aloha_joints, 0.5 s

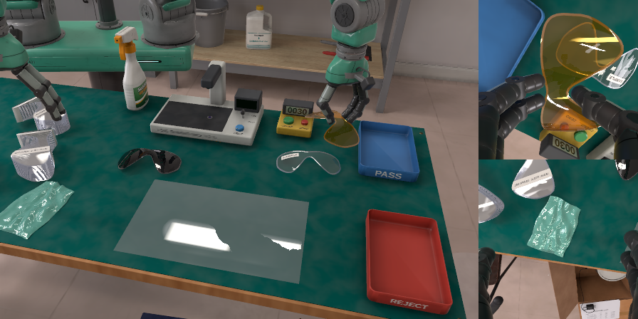R joints -6 14 -10 13 14 28 -72, 671 0 210, 0 0 -100, 1 100 0, 126, tips 0 -75 146, 12 74 147, -12 74 147. L joints 45 16 -3 16 4 23 66, 552 648 118, 0 1 -100, 30 -95 -1, 26, tips 0 22 145, 12 -21 146, -12 -21 146. Camera 1374 393 621, -80 3 -60, 3 100 1
[0.779, 0.280, -0.057, 0.275, 0.073, 0.399, 1.158, 0.21, 0.000, 0.022, 0.145, 0.012, -0.021, 0.146, -0.012, -0.021, 0.146, -0.099, 0.249, -0.169, 0.232, 0.248, 0.480, -1.256, 1.00, 0.000, -0.075, 0.146, 0.012, 0.074, 0.147, -0.012, 0.074, 0.147]

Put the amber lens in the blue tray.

[0.834, 0.346, -0.007, 0.176, 0.000, 0.460, 0.681, 0.09, 0.000, 0.018, 0.144, 0.012, -0.018, 0.145, -0.012, -0.018, 0.146, -0.099, 0.249, -0.169, 0.232, 0.248, 0.481, -1.255, 1.00, 0.000, -0.075, 0.146, 0.012, 0.074, 0.147, -0.012, 0.074, 0.147]
